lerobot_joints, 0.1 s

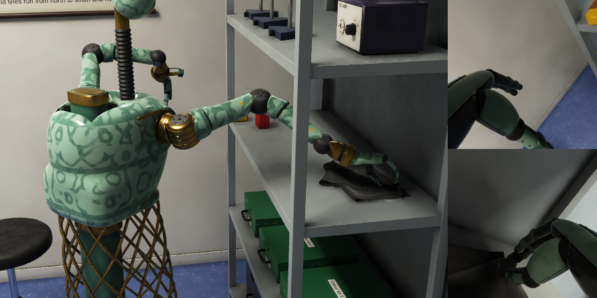R joints 112 28 -56 73 2 16 58, 373 -655 42, 30 -45 -84, 11 -86 50, 25, tips 12 20 105, 18 57 105, 3 58 105. L joints 139 37 51 100 88 77 -90, 458 210 117, 0 0 -100, -82 -57 0, 81, tips 13 10 103, 18 -89 104, 3 -89 105. Torso joints 662. Camera -1054 -1148 665, 76 55 -34, 59 -81 -1
{"right_j1.pos": 112.0, "right_j2.pos": 28.0, "right_j3.pos": -56.5, "right_j4.pos": 72.9, "right_j5.pos": 2.4, "right_j6.pos": 16.0, "right_j7.pos": 57.9, "right_grip.pos": 31, "right_thumb_x.pos": 12.5, "right_thumb_y.pos": 19.6, "right_thumb_z.pos": 104.6, "right_index_x.pos": 17.5, "right_index_y.pos": 57.0, "right_index_z.pos": 105.3, "right_middle_x.pos": 3.3, "right_middle_y.pos": 57.8, "right_middle_z.pos": 105.4, "left_j1.pos": 139.0, "left_j2.pos": 36.8, "left_j3.pos": 51.0, "left_j4.pos": 100.4, "left_j5.pos": 88.3, "left_j6.pos": 77.0, "left_j7.pos": -90.3, "left_grip.pos": 100, "left_thumb_x.pos": 12.7, "left_thumb_y.pos": 10.3, "left_thumb_z.pos": 103.3, "left_index_x.pos": 17.8, "left_index_y.pos": -89.0, "left_index_z.pos": 104.3, "left_middle_x.pos": 3.5, "left_middle_y.pos": -89.5, "left_middle_z.pos": 105.3, "t1.pos": 662.3}

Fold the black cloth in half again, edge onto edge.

{"right_j1.pos": 112.7, "right_j2.pos": 28.5, "right_j3.pos": -56.5, "right_j4.pos": 72.0, "right_j5.pos": 1.8, "right_j6.pos": 15.2, "right_j7.pos": 57.6, "right_grip.pos": 31, "right_thumb_x.pos": 12.7, "right_thumb_y.pos": 20.7, "right_thumb_z.pos": 104.4, "right_index_x.pos": 17.4, "right_index_y.pos": 58.9, "right_index_z.pos": 105.4, "right_middle_x.pos": 3.3, "right_middle_y.pos": 58.7, "right_middle_z.pos": 105.4, "left_j1.pos": 139.0, "left_j2.pos": 36.7, "left_j3.pos": 51.1, "left_j4.pos": 100.4, "left_j5.pos": 88.3, "left_j6.pos": 77.1, "left_j7.pos": -90.2, "left_grip.pos": 100, "left_thumb_x.pos": 12.7, "left_thumb_y.pos": 10.3, "left_thumb_z.pos": 103.3, "left_index_x.pos": 17.8, "left_index_y.pos": -89.0, "left_index_z.pos": 104.3, "left_middle_x.pos": 3.5, "left_middle_y.pos": -89.5, "left_middle_z.pos": 105.3, "t1.pos": 662.4}
